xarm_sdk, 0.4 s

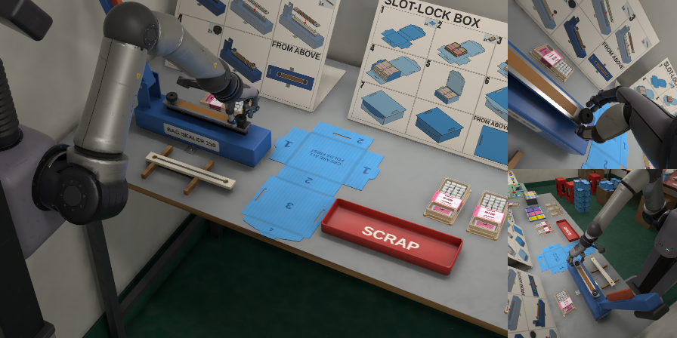R 542 -171 98, 0 0 -100, 99 -12 0, 35, tips 13 15 104, 20 63 105, 5 64 105, -8 33 55. Camera -685 -938 1239, 64 39 -67, 49 -87 -3
arm.set_servo_cartesian([541.9, -170.9, 97.6, -179.8, 0.0, 83.0])
arm.set_gripper_position(374)
arm.move_thumb(12.6, 15.2, 104.2)
arm.move_index(20.1, 62.7, 105.0)
arm.move_middle(5.3, 63.7, 105.4)
arm.move_ring(-8.1, 33.4, 55.2)

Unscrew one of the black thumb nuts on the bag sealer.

arm.set_servo_cartesian([543.0, -169.5, 96.2, -180.0, 0.1, 75.1])
arm.set_gripper_position(371)
arm.move_thumb(12.7, 15.1, 104.3)
arm.move_index(20.1, 63.3, 104.9)
arm.move_middle(5.3, 63.6, 104.6)
arm.move_ring(-8.1, 33.6, 54.4)
